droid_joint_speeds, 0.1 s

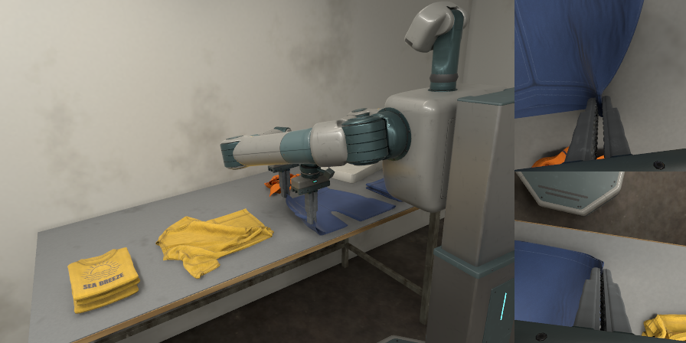R joints 80 -16 -96 100 -100 89 -67, 348 225 67, 0 0 -100, -7 100 0, 3. L joints 77 32 -88 91 79 -85 63, 647 165 41, 0 -1 -100, -7 100 -1, 8. Torso joints 701. Base. Camera -600 823 665, 86 -37 -34, -42 -91 -8

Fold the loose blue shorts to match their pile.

[0.02, 0.05, 0.03, 0.13, -0.06, -0.03, 0.07, 1.00, 0.01, 0.00, 0.01, 0.00, 0.01, -0.01, 0.00, 0.95, -0.001, 0.000, 0.000, 0.00]
